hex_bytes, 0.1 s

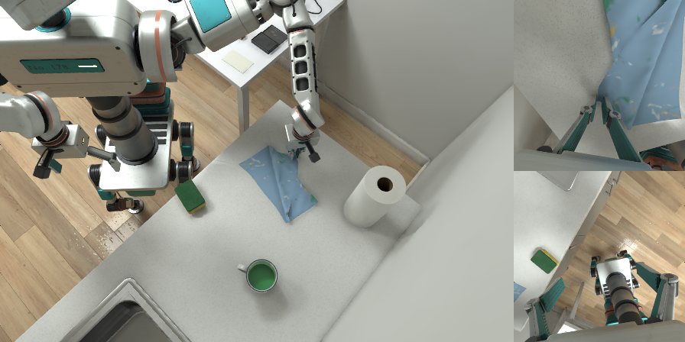R -442 863 395, 0 100 0, -100 0 -4, 144. L 141 1066 546, -2 100 8, -98 0 -19, 13. Camera 1085, 1 91 41, 100 -1 0

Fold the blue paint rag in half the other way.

8008008008008008000018018177FF800800800F14
